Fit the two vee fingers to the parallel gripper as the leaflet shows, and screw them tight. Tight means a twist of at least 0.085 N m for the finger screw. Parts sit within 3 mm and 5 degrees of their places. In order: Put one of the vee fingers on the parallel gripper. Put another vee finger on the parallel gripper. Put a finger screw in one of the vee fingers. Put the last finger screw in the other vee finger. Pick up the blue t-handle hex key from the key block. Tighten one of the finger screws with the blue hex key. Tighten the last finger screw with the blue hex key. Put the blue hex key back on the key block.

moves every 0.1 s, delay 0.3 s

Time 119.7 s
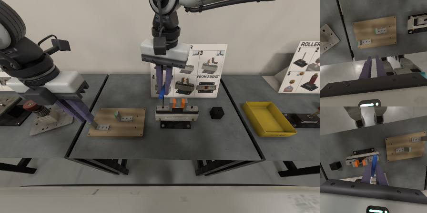C552 R503573327500600500402500522015e569493293 L437578298499600500600501498016e372527265 E500552

R500500500500447500500
R500500500500447500500
R500500501500446500500
R500500500500446500500
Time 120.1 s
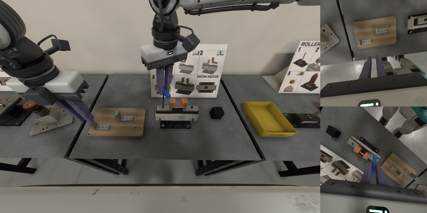C552 R503573327500600500423500437015e571500296 L437578298499600500600501498016e372526265 E500552

R500500500500446500500e501507503
R500500500500446500500
R500499500500446500500
R500500500500447500500
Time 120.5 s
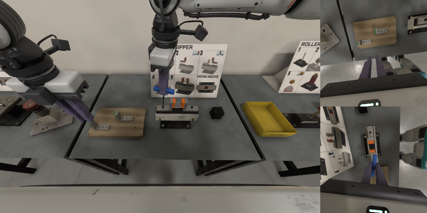C552 R503573327500600500493500400015e573504298 L437578298499600500600501498016e372526265 E500552

R500500500500447500500
R500500500500446499500
R501500500500446499500e500505502
R500500500500446500500
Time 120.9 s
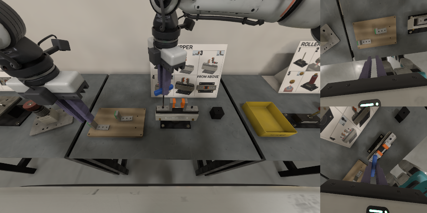C552 R503573327499600500560501420015e573508299 L437578298499600500600501498016e372526265 E500552

R500500500500446500500
R500500500500446500500
R500500500500448500500
R500500500500458500500
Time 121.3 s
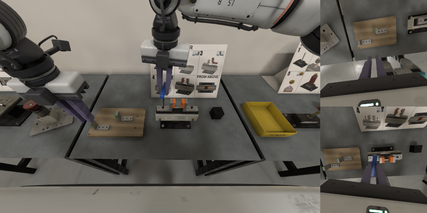C552 R503574327500600500600500499015e573512301 L437578298499600500600501498016e372527265 E500552

R500500500500470500500
R500500500501483500500
hold
hold
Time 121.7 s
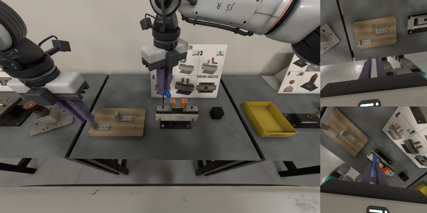C552 R503574327500600500578501563015e574515301 L437578298499600500600501498016e372527265 E500552

hold
hold
hold
hold
hold
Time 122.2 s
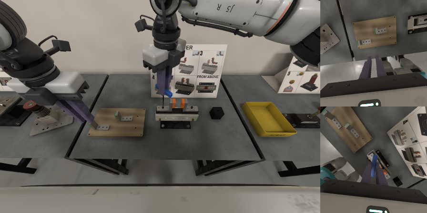C552 R503574327500600500572500570015e574515301 L437578298499600500600501498016e372527265 E500552

R499500500
R499501500
R499503500
R500503500
R500503500
R500504500
hold
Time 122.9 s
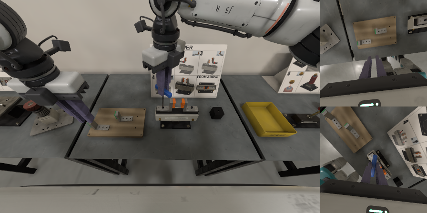C552 R503574327500600500572500570015e573516302 L437578298499600500600501498016e372527265 E500552

hold
R500501500500509500508e500496499
R500501500500521500500
R500501500500533500500
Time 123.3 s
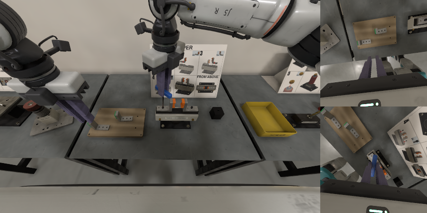C552 R503575327500600500572500570015e573516302 L437578298499600500600501498016e372527265 E500552

R500501500500541501500
R500500500500545501500
R500500500500546500500
R500500500499546500500e498491497
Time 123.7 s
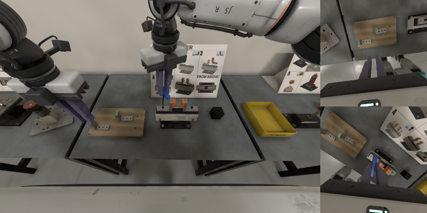C552 R503575327500600501592500539015e573514301 L437578298499600500600501498016e372527265 E500552

R500500500500546500500
R500500500500546500500
R500500500500546500500
R500500500500546500500
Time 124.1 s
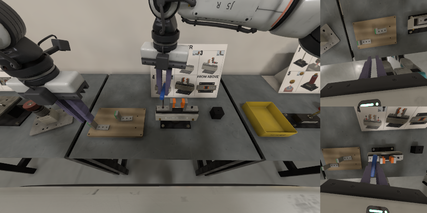C552 R503575327500600500596500471015e573511300 L437578298499600500600501498016e372526265 E500552

R501500500500546500500
R501500500500546500500
R501500500500545500500e499490497
R500500500500536500500
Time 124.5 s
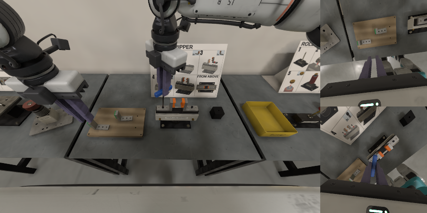C552 R503575327500600501547501412015e573508299 L437578298499600500600501498016e372526265 E500552

R500500499500526500500
R500500499500514499500
hold
hold
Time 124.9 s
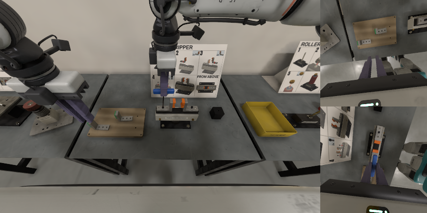C552 R503575327500600501494501400015e573505298 L437578298499600500600501498016e372527265 E500552

hold
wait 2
R501500500499512500500
R501500500499522500500
R500500500500516500500
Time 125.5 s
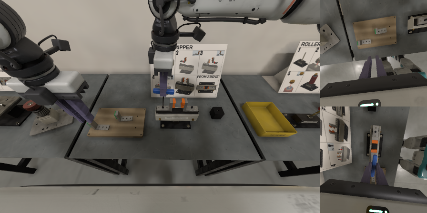C552 R503575327500600501491501400015e573505298 L437578298499600500600501498016e372526265 E500552

hold
hold
hold
R500500500500512500500
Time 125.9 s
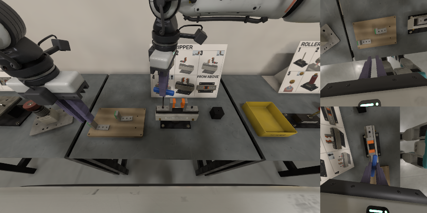C552 R503575327500600501470501405015e573504298 L437578298499600500600501498016e372527265 E500552

R500500500500522500500
R500500500500516500500
hold
hold
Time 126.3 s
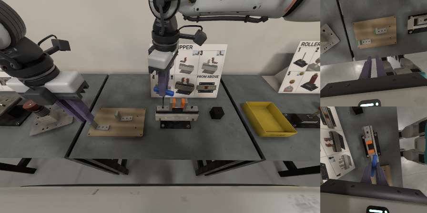C552 R503575328500600501455501411015e572503298 L437578298499600500600501498016e372527265 E500552

R501500500500511500500
R501500500500521500500e498493497
R500500500500516500500
hold
